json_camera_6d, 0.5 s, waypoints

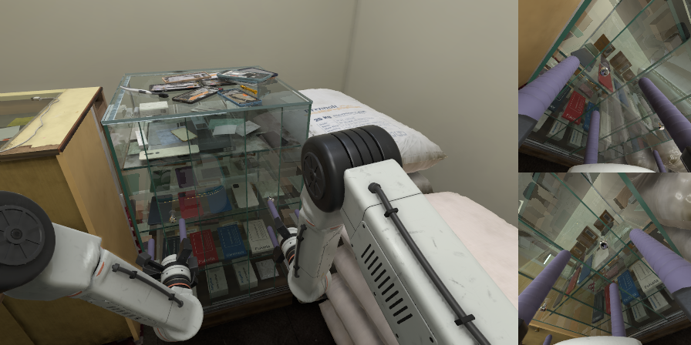R 63 134 875, -24 -50 83, 97 -12 20, 102. L -240 185 792, -29 -50 82, 48 -81 -33, 102. Camera 1193, 0 -85 -52
{"right": {"position": [0.063, 0.134, 0.875], "rotation": [-0.001, -0.855, -0.519, 0.972, -0.124, 0.201], "gripper": 0.102}, "left": {"position": [-0.240, 0.185, 0.792], "rotation": [-0.829, -0.299, -0.473, 0.480, -0.815, -0.326], "gripper": 0.102}}

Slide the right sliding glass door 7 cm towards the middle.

{"right": {"position": [0.076, 0.152, 0.845], "rotation": [-0.001, -0.854, -0.520, 0.973, -0.120, 0.196], "gripper": 0.116}, "left": {"position": [-0.229, 0.203, 0.761], "rotation": [-0.830, -0.296, -0.473, 0.478, -0.814, -0.329], "gripper": 0.116}}
